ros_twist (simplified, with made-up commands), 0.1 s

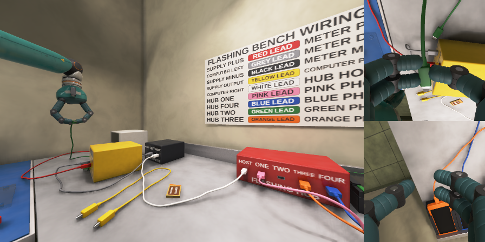R 394 -389 217, -1 0 -100, 32 95 0, 23, tips 0 -20 146, 12 19 147, -12 19 147. L 303 659 176, -2 -22 -98, 99 -14 1, 7, tips 0 13 129, 12 -10 130, -12 -11 131. Base. Head 36 0. Camera 172 53 188, 81 59 0, 59 -81 0

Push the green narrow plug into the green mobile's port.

right_twist: {linear: {x: 0.000, y: 0.000, z: 0.000}, angular: {x: 0.00, y: 0.00, z: 0.00}}
right_gripper: {position: 0.023}
right_thumb: {thumb_x: 0.000, thumb_y: 0.000, thumb_z: 0.000}
right_index: {index_x: 0.000, index_y: 0.000, index_z: 0.000}
right_middle: {middle_x: 0.000, middle_y: 0.000, middle_z: 0.000}
left_twist: {linear: {x: 0.012, y: -0.062, z: 0.116}, angular: {x: -0.34, y: -0.05, z: 0.58}}
left_gripper: {position: 0.000}
left_thumb: {thumb_x: 0.000, thumb_y: 0.000, thumb_z: 0.000}
left_index: {index_x: 0.000, index_y: 0.000, index_z: 0.000}
left_middle: {middle_x: 0.000, middle_y: 0.000, middle_z: 0.000}
cmd_vel: {linear: {x: 0.000, y: 0.000}, angular: {z: 0.00}}
head: {pan: 0.00, tilt: 0.00}
